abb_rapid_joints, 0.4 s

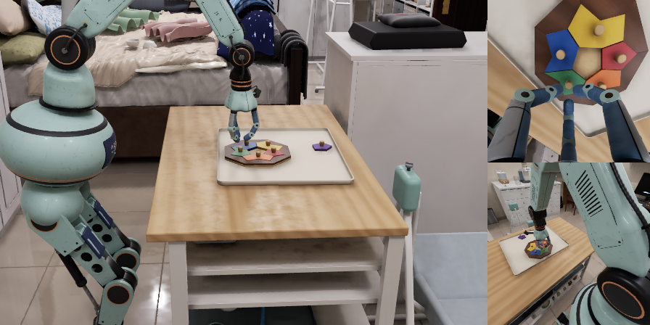R joints 2 33 109 2 31 62, 452 -14 68, -1 1 -100, 41 -91 -1, 19, tips 0 -19 145, 14 8 145, -15 9 145. Torso joints 275. Base. Camera 368 -1632 661, 5 92 -39, 100 -5 1
MoveAbsJ [2.0,32.9,109.1,1.7,30.6,62.3], vmax, fine, tool0;
g_MoveTo 18.9;
Set_thumb [0.0,-18.5,145.3];
Set_index [14.1,8.2,144.7];
Set_middle [-15.3,8.6,144.9];
Set_torso [275.3];
Set_base [0.0,0.0,0.0];

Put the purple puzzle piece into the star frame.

MoveAbsJ [1.3,33.4,105.2,1.2,33.5,63.0], vmax, fine, tool0;
g_MoveTo 25.5;
Set_thumb [0.0,-21.2,147.1];
Set_index [17.9,10.0,146.8];
Set_middle [-18.4,10.3,147.1];
Set_base [-0.1,0.0,0.0];
